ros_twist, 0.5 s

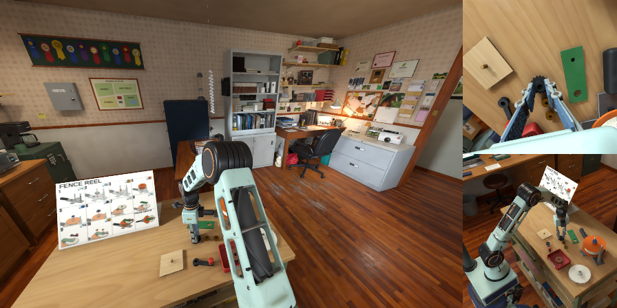R 560 42 34, 0 0 -100, 91 -42 0, 25. Camera 5 98 683, 84 -37 -39, -40 -92 0

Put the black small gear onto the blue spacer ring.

twist: {linear: {x: 0.016, y: -0.045, z: 0.161}, angular: {x: 0.01, y: 0.01, z: 0.00}}
gripper: {position: 0.014}
